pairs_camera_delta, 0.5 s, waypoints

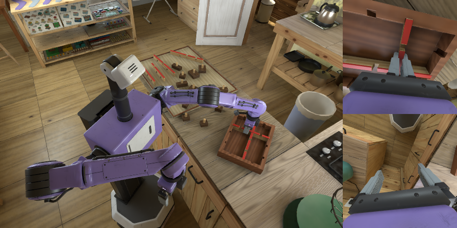R 3 262 741, 0 66 75, 53 -64 56, 94. L 447 99 1268, 0 66 75, 47 -66 58, 11. Base. Camera 1067, 0 -66 -75

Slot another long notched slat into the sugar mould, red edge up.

R: position x=+0 y=+0 z=+0 | L: position x=-1 y=+1 z=+0 rotation rx=+0.0 ry=+0.0 rz=+0.0 grip=+19 | base forward=+0 left=+0 turn_left=+0.0
